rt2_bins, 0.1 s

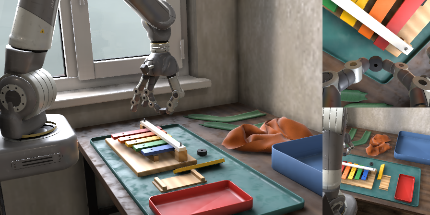R 466 110 872, 0 0 -100, -56 83 0, 21, tips 0 -24 175, 30 95 177, 0 20 178, -30 96 176. Camera 22 -1067 1197, 34 91 -25, 93 -36 -5

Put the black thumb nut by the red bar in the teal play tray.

0 131 125 127 128 129 115 245 128 128 128 128 128 128 128 128 128 128 128 128
